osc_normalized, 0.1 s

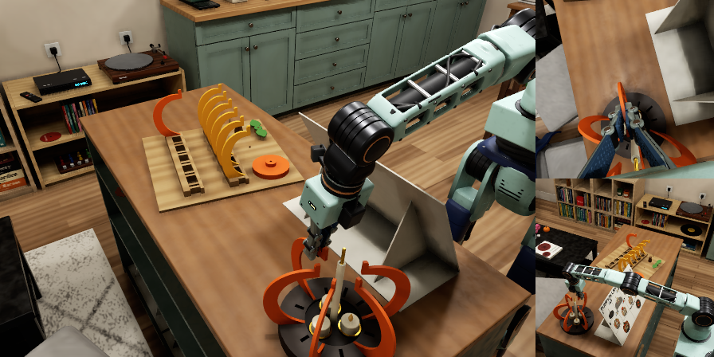R 723 -27 168, 0 -25 -97, -100 -1 1, 5. Base. Camera 1103 383 716, -45 -68 -58, -83 56 0

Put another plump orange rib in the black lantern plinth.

[0.000, 0.000, -0.009, 0.000, 0.000, 0.000, 1.00, 0.000, 0.000, 0.000]
